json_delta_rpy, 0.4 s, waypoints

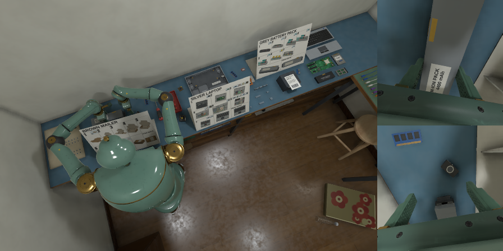R 554 -43 107, 0 0 -100, -100 0 0, 95. L 562 152 41, 0 0 -100, -100 2 0, 59. Base. Camera -105 -274 1354, 29 -8 -95, -34 -94 -2

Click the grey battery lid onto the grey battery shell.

{"right": {"position": {"x": 0.2, "y": -0.1, "z": -0.1}}, "left": {"position": {"x": -0.5, "y": 0.1, "z": -2.6}, "grip": 0.45}, "base": {"forward": 0.0, "left": -0.1, "turn_left": 0.0}}
